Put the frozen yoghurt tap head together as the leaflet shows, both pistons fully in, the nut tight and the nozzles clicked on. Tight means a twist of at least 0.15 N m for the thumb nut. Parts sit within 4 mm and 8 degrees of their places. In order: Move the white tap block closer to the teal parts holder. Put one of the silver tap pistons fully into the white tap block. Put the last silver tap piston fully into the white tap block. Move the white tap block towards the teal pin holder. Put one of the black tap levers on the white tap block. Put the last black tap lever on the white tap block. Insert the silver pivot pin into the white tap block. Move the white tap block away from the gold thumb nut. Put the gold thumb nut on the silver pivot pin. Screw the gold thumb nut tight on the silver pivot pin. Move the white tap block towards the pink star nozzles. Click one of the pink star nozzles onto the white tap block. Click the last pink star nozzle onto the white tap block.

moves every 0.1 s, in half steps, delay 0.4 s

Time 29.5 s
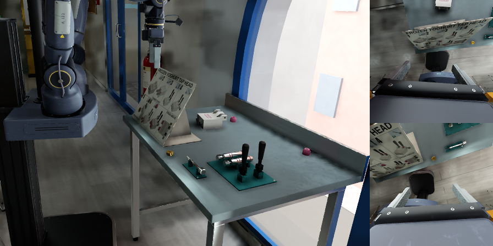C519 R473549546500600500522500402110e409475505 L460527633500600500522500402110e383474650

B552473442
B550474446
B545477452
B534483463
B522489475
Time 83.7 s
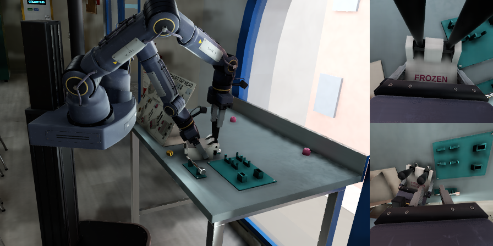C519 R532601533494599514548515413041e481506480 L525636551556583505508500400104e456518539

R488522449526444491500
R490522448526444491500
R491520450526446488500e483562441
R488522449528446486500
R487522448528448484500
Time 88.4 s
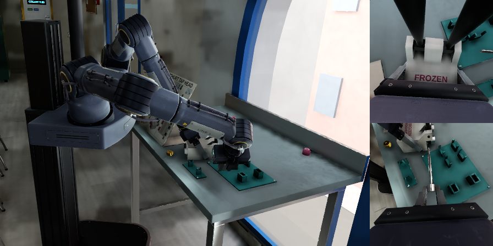C519 R538626499495579561600501508021e472548444 L525636551556583505508500400104e456518539

R497498503
hold
R498496504
hold
hold
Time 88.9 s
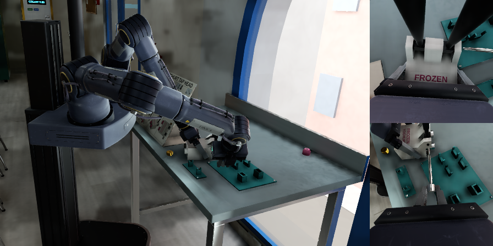C519 R537627505495579561600501508021e473548445 L525636551556583505508500400104e456518539

R498498501
hold
R497496503
R495496507
R495496515
R496498520
R497498521
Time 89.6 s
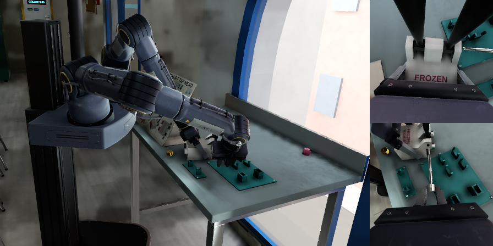C519 R537626506495579561600501508021e473548445 L525636551556583505508500400104e456518539

R500496521
R498496523
R497498524
R497500527
R498500528
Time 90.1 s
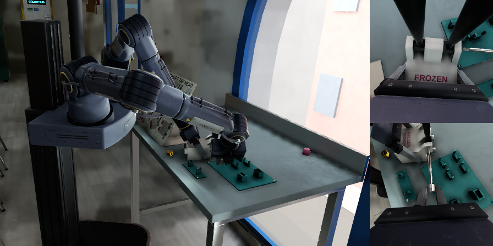C519 R537626510495579561600501508021e474547446 L525636551556583505508500400104e456518539

R496500530e509510508
R498498531
R496498532
R496498532
R495498531
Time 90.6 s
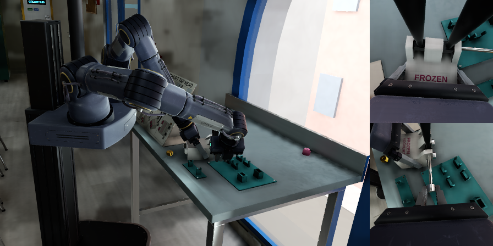C519 R537626517494579561600501508021e476548448 L525636551556583505508500400104e456518539

R495498531
R495496531
R495496531
R495496531
R496496532
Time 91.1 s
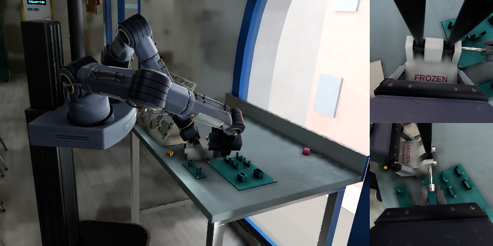C519 R536626525495579561600501508021e479547451 L525636551556583505508500400104e455518539

R496496532
R496496532
R495496528
R497496524
R496496514
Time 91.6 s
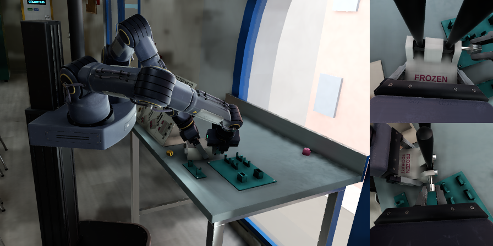C519 R535626533495579561600501508021e482546454 L525636551556583505508500400104e455518539

hold
hold
R498498501500500500500
hold
hold
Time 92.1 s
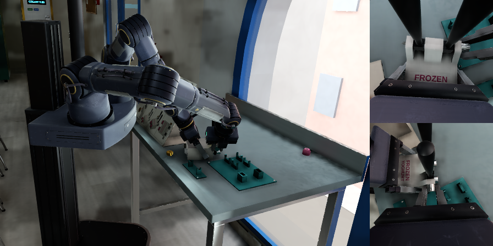C519 R535626537495579561600501508021e484545456 L525636551556583505508500400104e456518539

hold
R498498501500500500515
R498498501500500500513
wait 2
R499492498
R501472489502500499500
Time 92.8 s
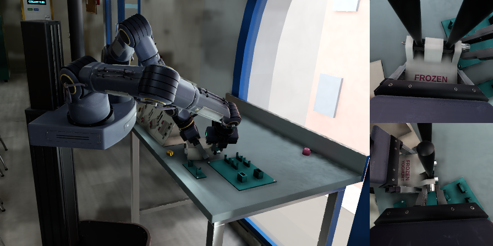C519 R535626537495579560600501508021e484545456 L525636551556583505508500400104e455518539

R501454473502502499500
R496444456498504501500
R489444438496508501500 L497492500
R482454415493514501500 L494476500
R475464400491520502500 L493456498
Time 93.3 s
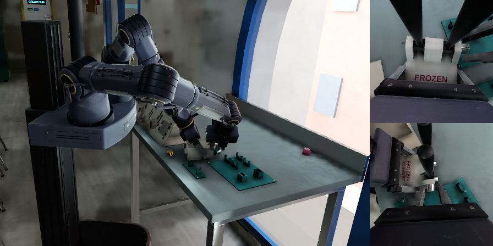C519 R535622535495579561600500508034e481542454 L525636551556583505508500400104e456518539

R471468399489524502500 L496444495499496498500
R469470400489524502500 L499442490500488500500
R470472401489522502500e431458472 L500442482502478499500
R472470397489524502500 L498442473500468497500
R472466397489524502500 L497446466500460497500
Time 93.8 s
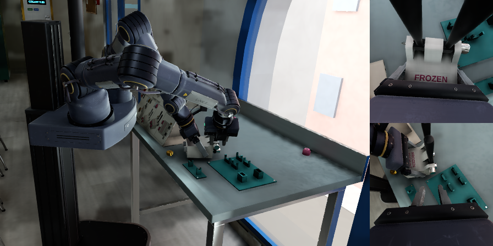C519 R531610511503583556600501492034e466528444 L524630550554584505509500400104e452513541

R474466403489522502500 L497454466499462498500
R480470409491520502500 L498464470499470498500
R483476422491518502500 L497474481500480497500
R484484445493512501500
R488490468496508501500 L497492500
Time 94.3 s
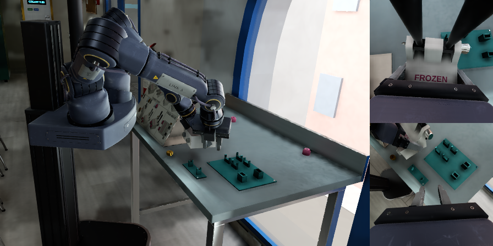C519 R523602483513588545596501471034e448515440 L524617543550584521538501408104e434518533

R493494485
R495498494
hold
hold
R495498504
